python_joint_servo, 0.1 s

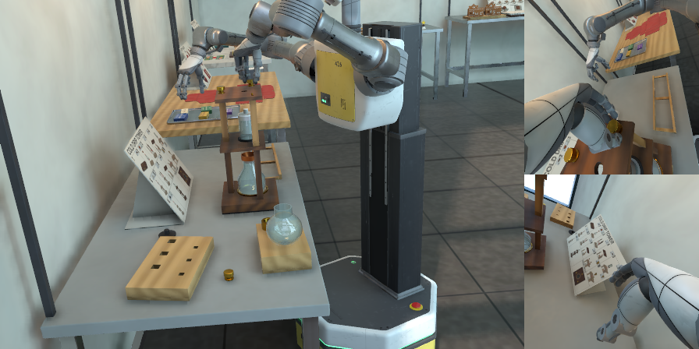R joints -35 87 49 124 99 -66 2, 440 -520 316, 0 0 -100, 92 39 0, 89, tips 10 -1 133, 26 104 135, 7 104 135, -11 44 71. L joints 114 39 -71 134 88 -52 53, 358 -149 408, 0 0 -100, -23 97 0, 28, tips 15 -28 134, 25 -73 135, 6 -73 135, -11 -45 66. Torso joints 654. Base. Camera 1101 1451 727, -40 -85 -35, -89 45 -7
right.servo_j([-0.603, 1.524, 0.862, 2.169, 1.727, -1.154, 0.027])
right.gripper.move(0.089)
right.move_thumb(0.010, -0.001, 0.133)
right.move_index(0.026, 0.104, 0.135)
right.move_middle(0.007, 0.104, 0.135)
right.move_ring(-0.011, 0.044, 0.071)
left.servo_j([1.982, 0.689, -1.238, 2.334, 1.537, -0.913, 0.920])
left.gripper.move(0.028)
left.move_thumb(0.015, -0.028, 0.134)
left.move_index(0.025, -0.073, 0.135)
left.move_middle(0.006, -0.073, 0.135)
left.move_ring(-0.011, -0.045, 0.066)
torso.move(0.654)
base.move(0.000, 0.000, 0.000)

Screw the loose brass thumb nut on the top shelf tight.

right.servo_j([-0.603, 1.524, 0.862, 2.170, 1.726, -1.154, 0.029])
left.servo_j([1.989, 0.690, -1.245, 2.344, 1.507, -0.924, 0.981])
left.move_ring(-0.011, -0.044, 0.070)
